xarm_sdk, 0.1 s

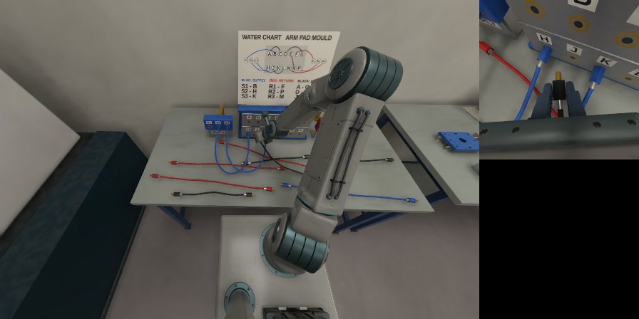R 593 46 889, 52 26 -82, 44 -90 -1, 19. Base. Head 0 55. Camera -4 150 1539, 57 0 -82, 0 -100 0
arm.set_servo_cartesian([593.3, 45.6, 888.7, -179.6, -35.2, 25.6])
arm.set_gripper_position(149)
base.move(0.0, 0.0, 0.0)
head.move(-0.1, 55.1)

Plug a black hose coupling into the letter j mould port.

arm.set_servo_cartesian([596.0, 46.8, 877.7, -179.9, -34.6, 15.8])
arm.set_gripper_position(1)
head.move(-0.1, 55.0)
